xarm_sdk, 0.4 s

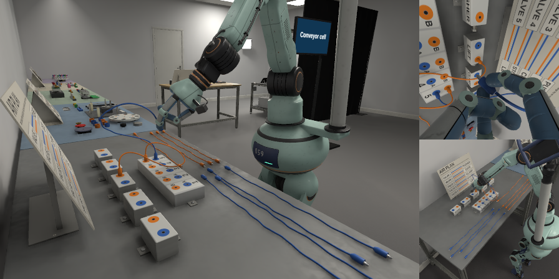R 565 74 220, 62 -28 -73, 64 -36 68, 18, tips 0 28 103, 11 -2 142, -11 -3 142. Base. Camera 827 714 390, -53 -79 -30, -83 55 1
arm.set_servo_cartesian([565.4, 74.0, 220.1, 137.3, -2.5, 62.7])
arm.set_gripper_position(110)
arm.move_thumb(0.0, 28.5, 102.8)
arm.move_index(11.1, -2.2, 141.9)
arm.move_middle(-11.4, -3.1, 141.8)
base.move(0.0, 0.0, 0.0)

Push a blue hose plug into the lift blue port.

arm.set_servo_cartesian([614.9, 47.5, 140.0, 126.1, 0.1, 65.5])
arm.set_gripper_position(96)
arm.move_thumb(0.0, 28.5, 102.7)
arm.move_index(-8.6, -4.6, 130.1)
arm.move_middle(8.6, -5.2, 130.1)
base.move(-0.1, 0.0, 0.0)
